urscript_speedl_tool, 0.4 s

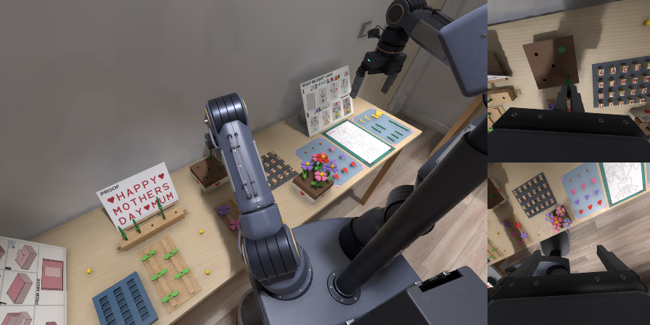R 419 402 710, 0 100 0, 95 0 30, 110. L -67 761 759, 0 100 -1, 92 1 40, 7. Base. Camera 924, 3 73 69, 100 -4 0

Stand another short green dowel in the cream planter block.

speedl(in_tool([0.000, 0.000, 0.000, 0.00, 0.00, 0.00]), a=5) # right
rq_move(0) # right
speedl(in_tool([-0.001, 0.000, 0.022, 0.00, 0.00, 0.00]), a=5) # left
rq_move(255) # left
set_base([0.000, 0.000, 0.000])
